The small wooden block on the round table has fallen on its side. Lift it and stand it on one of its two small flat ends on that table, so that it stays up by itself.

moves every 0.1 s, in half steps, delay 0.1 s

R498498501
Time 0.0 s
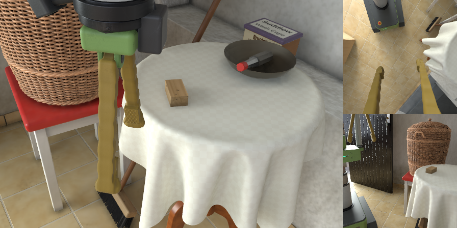C538 R489574324499600500516500599096e368433322

R501502512502504501500
R505510532505510505500
R511518555509518510500
R515522570512524513500
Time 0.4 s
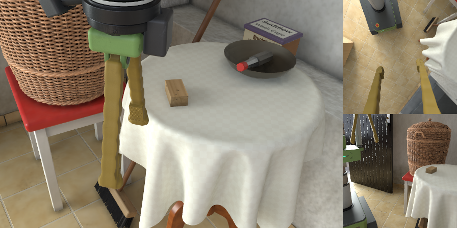C538 R490576329497600503521498598096e371434322

R519526582514528515500
R520526586516530514500
R519524584516530514500
R520522586517530516500
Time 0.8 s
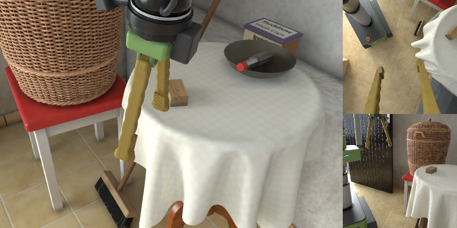C538 R494582346488598514541492591096e383438325

R522524585517528516500
R522524587516530514500
R522524585516530514500
R522524585516530514500
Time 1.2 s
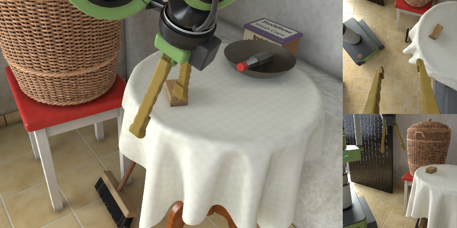C538 R499587364482594527561489578096e396443329

R522524587517530516500
R520524586516530514500
R519526584518530514500
R519528584518530514500
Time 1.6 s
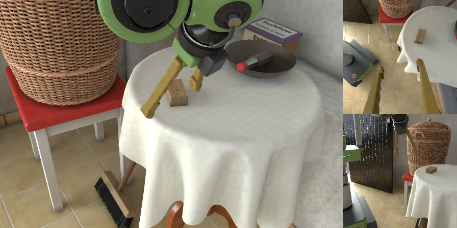C538 R504593383479588542578489562096e406450334

R519530584516530514500
R517532584516528514500
R515532585516530514500
R515536583516530514500
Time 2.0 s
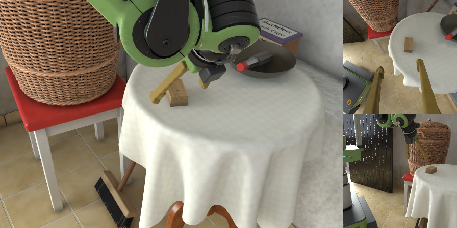C538 R508601401480581556590493543096e416457339

R511534576516528512500
R508534566513524511500
R504526551511518509500
R502518537508514506500
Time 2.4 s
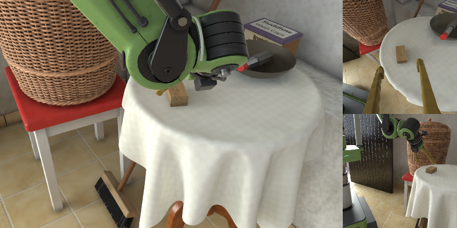C538 R511609417484573567597499524096e423465345

R501508518
hold
hold
hold
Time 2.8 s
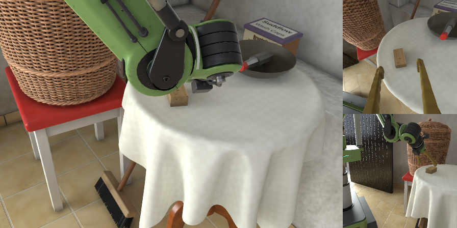C538 R511611420486571569598500520096e426468347

hold
hold
hold
R498496501
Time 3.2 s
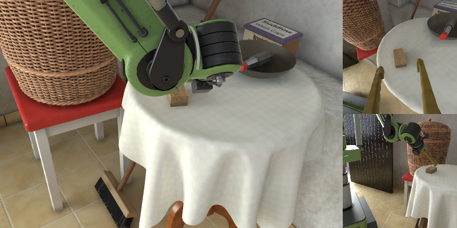C538 R511611420486571569598500520096e426468347

hold
hold
hold
R494512514
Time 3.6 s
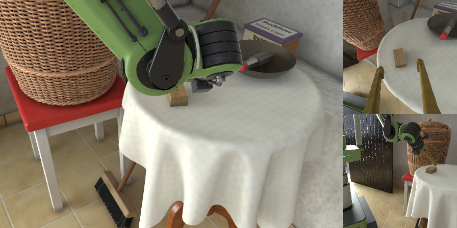C538 R511610420486571569598500520096e425468347

R490528530501500502500
R490542544
R487548549500500500476
R488544545
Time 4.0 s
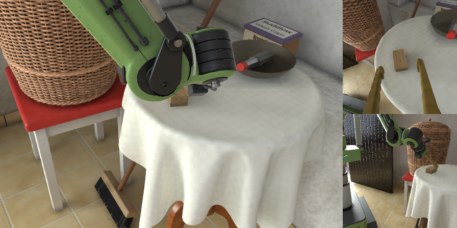C538 R509617427486571569598500520096e428471351

R489536536
R492524525
R496514516
R498504507
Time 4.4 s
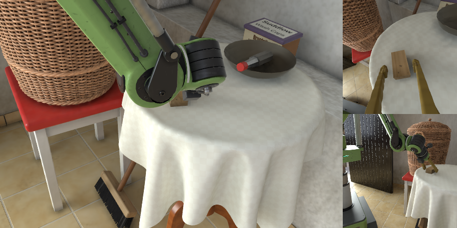C538 R508625434486571569598500520072e431477356

hold
R498498501500500500460
hold
hold
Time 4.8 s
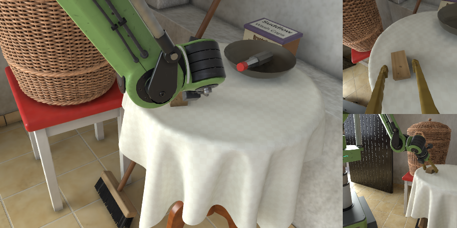C538 R508625435486571569598500520071e432478357

hold
hold
hold
hold
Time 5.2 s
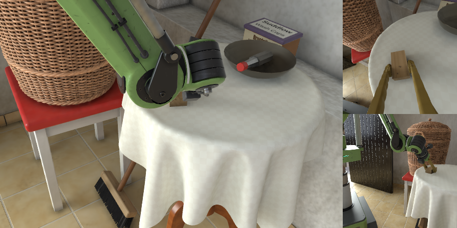C538 R508625435486571569598500520045e432478357

hold
hold
hold
R498484499496496495500
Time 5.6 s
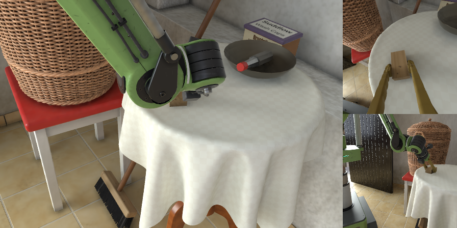C538 R508625435486571569598500520045e432478357

R498470499491492490500
R498456499485486483500
R500452500481482476500
R498454499480480472500
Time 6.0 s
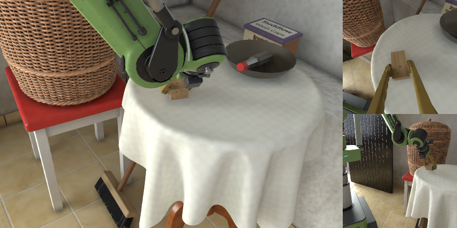C538 R508619434487577562596494528044e427473357

R498462501480480472500
R500470500478480475500
R498474501478478475500
R496480501478478473500
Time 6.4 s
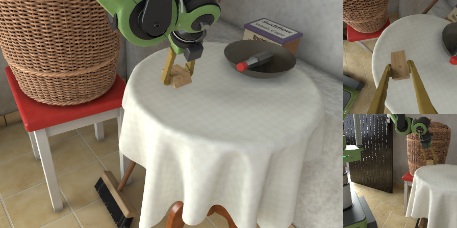C538 R508612434494588548588482544044e417464358

R498484499480480472500
R498484501480480472500
R498486501478478475500
R496488501478478475500
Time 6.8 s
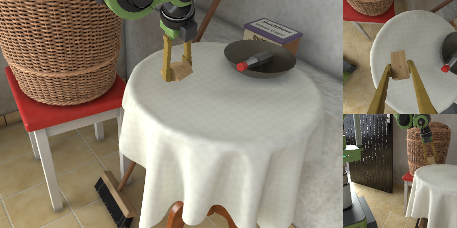C538 R508608434506594534575474561044e410459360

R496490501478480473500
R496492501478480473500
R499494502478480475500
R498494501478478475500
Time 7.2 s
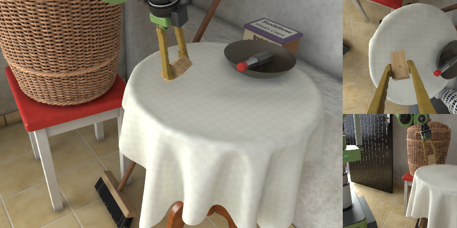C538 R507607434519596520559472576044e404456363

R497496503480478472500
R499498502480480472500
R499500502478480475500
R498502501478480475500
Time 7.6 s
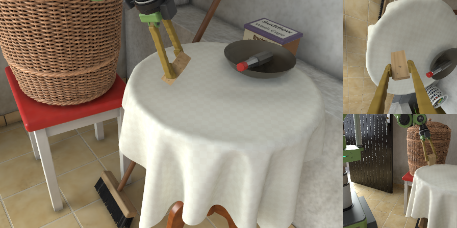C538 R507607434535593510540475588044e400455366

R499502502478478475500
R498506501478478475500
R499508502478480475500
R498510501478480473500
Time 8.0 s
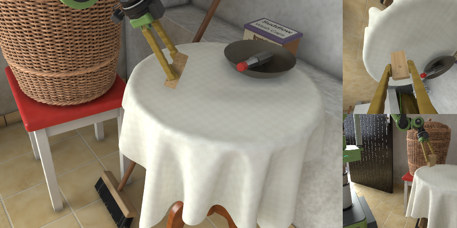C538 R508608435551586503521484596044e398456371

R499512502478480475500
R501512502481482476500
R498512501484484480500
R498510501487488485500
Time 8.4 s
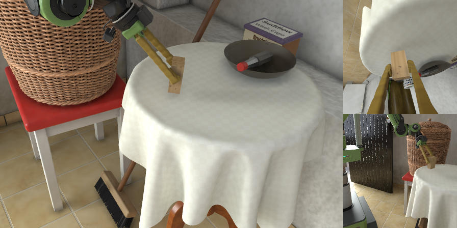C538 R508611435566575499505496600044e398459377

R500506500491492490500
hold
hold
hold
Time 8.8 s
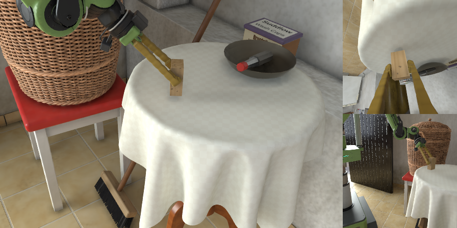C538 R508613435571571499500502600044e400462380

hold
R498510501
R498522501499500498500
R498524501
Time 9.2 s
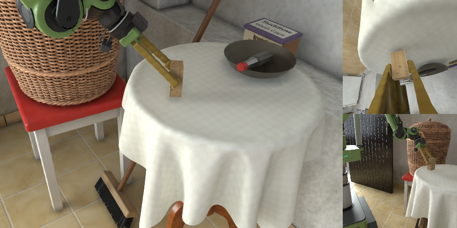C538 R508615435571571499500501600044e400462380

R496516501498500501500
R498510501
R498506501
R498502501
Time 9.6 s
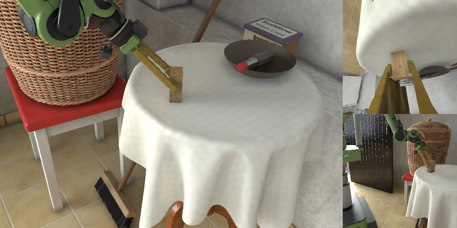C538 R508618435571571498500502600044e402465382

hold
hold
hold
R499502498500500500515
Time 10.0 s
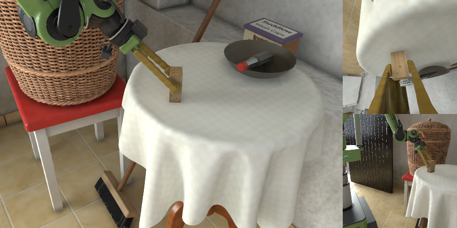C538 R508618435571571499500502600044e402465382

hold
hold
hold
hold
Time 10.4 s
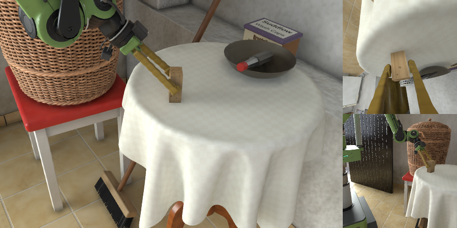C538 R508619435571571499500502600054e402466382

hold
R496498501500500500536
R488488501
R478476502
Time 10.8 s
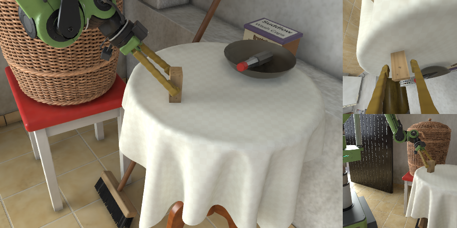C538 R508619435571571499500502600068e402466382

R463458502
R452444501
R448432500
R451432501
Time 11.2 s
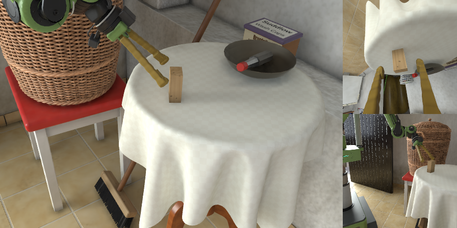C538 R500609435571571499500502600096e395459379

R457438502
R465444499
R475456501
R484470500
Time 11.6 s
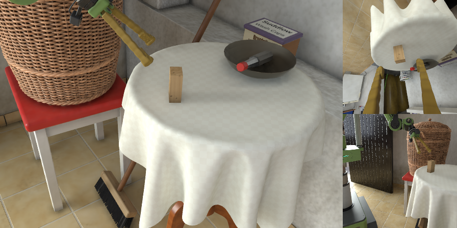C538 R491596435570571499500502600096e384450372

R492484500
hold
hold
hold
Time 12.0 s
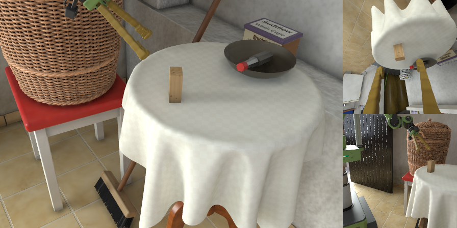C538 R490593435571571499500502600096e381447369

hold
hold
hold
R496498501
